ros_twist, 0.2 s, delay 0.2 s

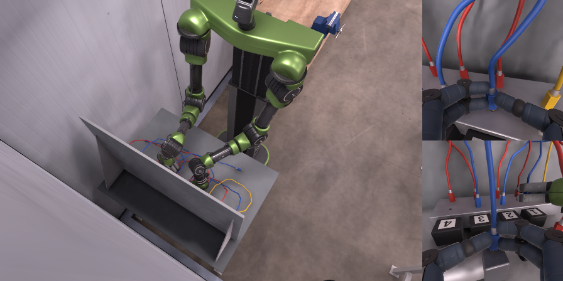R 544 -115 1084, 23 26 -94, -11 97 24, 4, tips 0 -9 126, 12 12 130, -12 12 131. L 546 19 947, 31 -26 -92, 13 97 -23, 4, tips 0 10 126, 12 -11 130, -12 -11 131. Base. Camera 880 404 2692, -34 -25 -91, -53 85 -3

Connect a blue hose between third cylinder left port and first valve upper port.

right_twist: {linear: {x: 0.027, y: -0.003, z: 0.005}, angular: {x: 0.00, y: 0.00, z: 0.00}}
right_gripper: {position: 0.000}
right_thumb: {thumb_x: 0.000, thumb_y: 0.000, thumb_z: 0.000}
right_index: {index_x: 0.000, index_y: 0.000, index_z: 0.000}
right_middle: {middle_x: 0.000, middle_y: 0.000, middle_z: 0.000}
left_twist: {linear: {x: 0.027, y: -0.002, z: 0.004}, angular: {x: 0.00, y: 0.00, z: 0.00}}
left_gripper: {position: 0.000}
left_thumb: {thumb_x: 0.000, thumb_y: 0.000, thumb_z: 0.000}
left_index: {index_x: 0.000, index_y: 0.000, index_z: 0.000}
left_middle: {middle_x: 0.000, middle_y: 0.000, middle_z: 0.000}
cmd_vel: {linear: {x: 0.000, y: 0.000}, angular: {z: 0.00}}
